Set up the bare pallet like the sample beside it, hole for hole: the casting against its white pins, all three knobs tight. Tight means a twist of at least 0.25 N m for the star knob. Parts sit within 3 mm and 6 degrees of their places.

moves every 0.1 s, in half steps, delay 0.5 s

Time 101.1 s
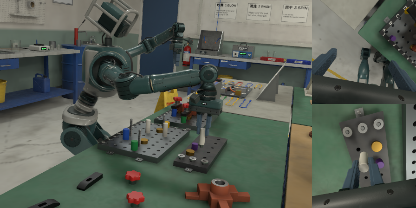C514 R545592521500600499409500541019e471556536 L536556730500600500506500400110e492534781

R422502558e425484504
R432506554
R450520540
R467530527
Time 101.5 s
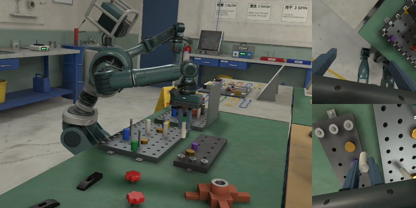C514 R528591533500600499409500541019e452551533 L536556730500600500506500400110e493534781

R482530514502500501500
R493524506
R497516501
hold
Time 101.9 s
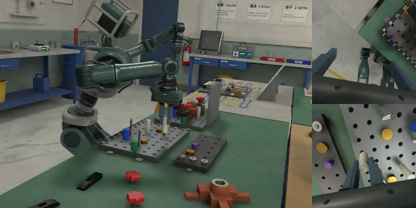C514 R512593545500600499409500541019e438548535 L536556730500600500506500400110e493534781

hold
hold
R502502501
R504504502
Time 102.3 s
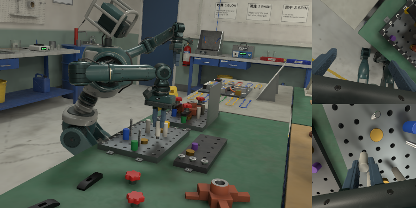C514 R509599547500600500409500541019e435547535 L536556730500600500506500400110e493534781

R502508501
R500510500
R498510499
R500510500
R500512500
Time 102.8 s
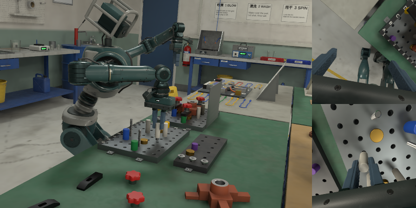C514 R509599548500600500409500541019e435547535 L536556730500600500506500400110e493534781

R502512501
R502510501
R503510499
hold
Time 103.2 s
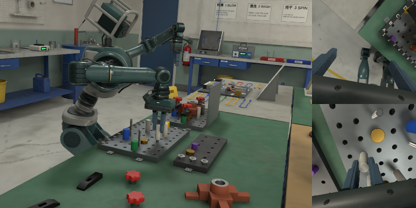C514 R509601548500600500409500541019e435547535 L536556730500600500506500400110e493534781

R501504498
hold
hold
R503506499500500500515
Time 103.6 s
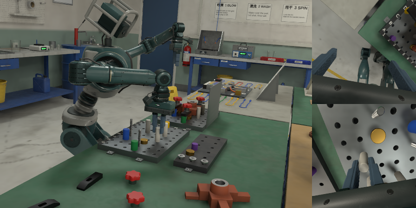C514 R509604548499600500409499541019e436547535 L536556730500600500506500400110e493534781

R503506499500500500513
R500504500
hold
R500492500
R500478500
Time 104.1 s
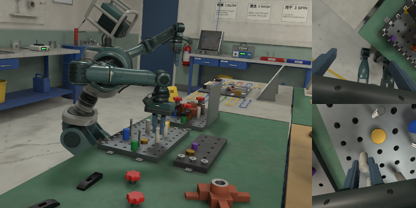C514 R509604548499600500409499541022e436547535 L536556730500600500506500400110e493534781

R500462500
R500450500
R501446503
R499446502
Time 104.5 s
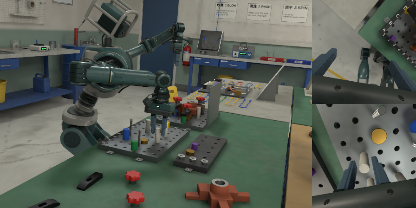C514 R509604548499600500409499541032e436547535 L536556730500600500506500400110e493534781

R498454499e504510497
R499464497
R500478500
hold
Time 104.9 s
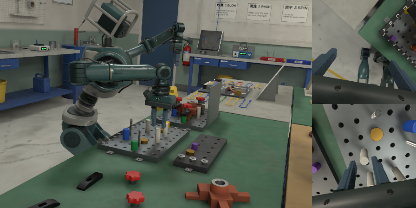C514 R509594548500600500409500541032e436547535 L536556730500600500506500400110e493534781

R500498500
hold
hold
B499499501
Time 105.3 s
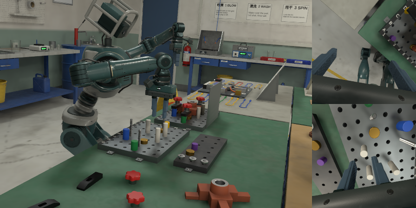C514 R509586548500600500409499541032e437548535 L536556730500600500506500400110e493534781

B497497503
R500500500 B494493505
B490489508
B487485511
B484482514
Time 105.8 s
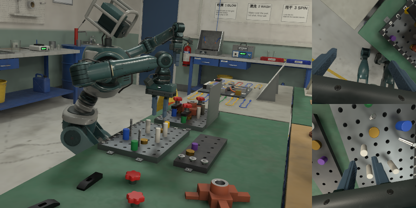C514 R509586548499600500409499541032e438548534 L536556730500600500507500400110e492534781

B481478516
B478475518
B476472521
B474470523
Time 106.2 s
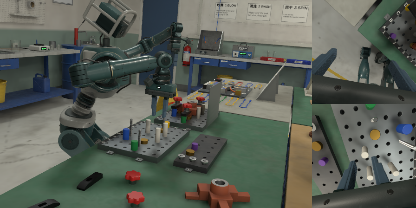C514 R509586545499600500408499539032e437548530 L531556728500600500509500400110e486534778

B472468525
B470465526
B468463527
B467462528
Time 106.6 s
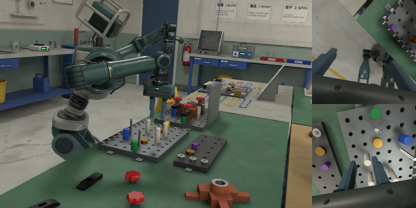C514 R507586538499600500406499534032e436548519 L519556722500600500514500401110e472534769

B467461529
B466461530
B466460530
B466460529
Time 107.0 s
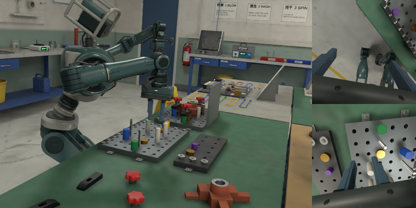C514 R505586528499600500404499527032e436548504 L503556713500600500522500402110e452534756

B466461529
B467462529
B468463528
B470464526
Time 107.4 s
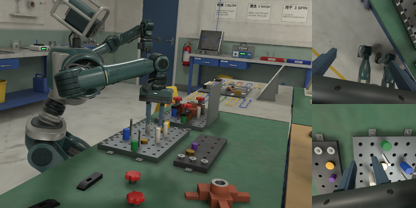C514 R504586517499600500402499518032e438548487 L486556700500600500531500405110e431534739

B471466525
B473469524
B475472522
B477474519
